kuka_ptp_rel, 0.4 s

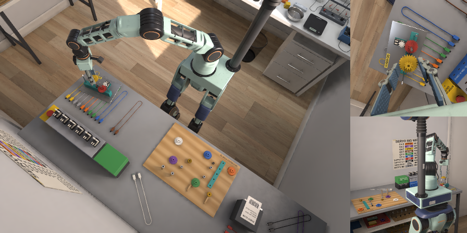R joints 36 52 -24 71 21 61 -15, 428 -471 157, 0 0 -100, 73 68 0, 50. Torso joints 405. Base. Camera 781 187 1173, -39 -14 -91, -56 82 11

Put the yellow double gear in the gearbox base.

PTP_REL {A1 0.14, A2 0.81, A3 0.29, A4 0.24, A5 0.21, A6 -1.06, A7 -0.15}
GRIP(44.1)
